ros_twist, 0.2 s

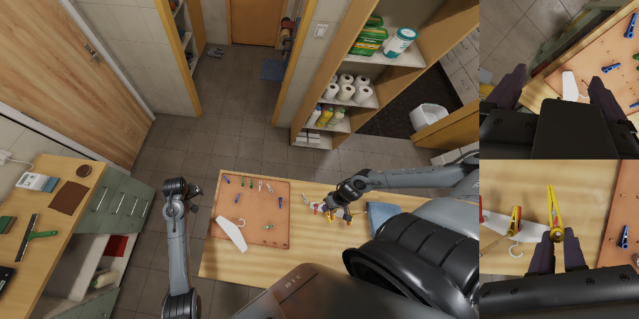R 73 -474 178, -17 15 -97, 39 92 7, 18. L 453 96 266, 0 0 -100, 0 -100 0, 94. Base. Camera 211 -30 1041, 35 -21 -91, -51 -86 0

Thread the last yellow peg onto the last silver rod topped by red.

right_twist: {linear: {x: 0.047, y: -0.058, z: 0.088}, angular: {x: -0.01, y: 0.36, z: -1.29}}
right_gripper: {position: 0.009}
left_twist: {linear: {x: 0.000, y: 0.000, z: 0.000}, angular: {x: 0.00, y: 0.00, z: 0.00}}
left_gripper: {position: 0.094}
cmd_vel: {linear: {x: 0.000, y: 0.000}, angular: {z: 0.00}}
